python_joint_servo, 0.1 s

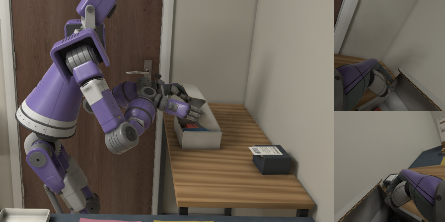R joints 47 28 -59 123 -35 -92 143, 516 -91 161, 86 33 -40, 39 -92 9, 2, tips 14 38 124, 22 58 127, 5 53 125, -12 50 120. L joints 23 13 -28 126 -38 -66 116, 520 118 161, 84 -38 -40, -45 -89 -9, 1, tips 14 -38 124, 22 -57 127, 4 -52 125, -12 -49 120. Torso joints 475. Base. Camera 111 -1710 748, 16 93 -33, 99 -15 6
right.servo_j([0.815, 0.497, -1.025, 2.150, -0.619, -1.610, 2.487])
right.gripper.move(0.002)
right.move_thumb(0.014, 0.038, 0.124)
right.move_index(0.022, 0.058, 0.127)
right.move_middle(0.005, 0.053, 0.125)
right.move_ring(-0.012, 0.050, 0.120)
left.servo_j([0.405, 0.226, -0.481, 2.194, -0.664, -1.158, 2.029])
left.gripper.move(0.001)
left.move_thumb(0.014, -0.038, 0.124)
left.move_index(0.022, -0.057, 0.127)
left.move_middle(0.004, -0.052, 0.125)
left.move_ring(-0.012, -0.049, 0.120)
torso.move(0.475)
base.move(0.000, 0.000, 0.000)

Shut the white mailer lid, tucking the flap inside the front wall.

right.servo_j([0.819, 0.504, -1.052, 2.144, -0.615, -1.606, 2.501])
right.gripper.move(0.000)
right.move_thumb(0.013, 0.053, 0.119)
right.move_index(0.020, 0.041, 0.120)
right.move_middle(0.005, 0.049, 0.123)
left.servo_j([0.392, 0.232, -0.488, 2.188, -0.663, -1.136, 2.037])
left.gripper.move(0.000)
left.move_thumb(0.013, -0.053, 0.118)
left.move_index(0.020, -0.044, 0.122)
left.move_middle(0.004, -0.047, 0.122)
left.move_ring(-0.012, -0.049, 0.121)
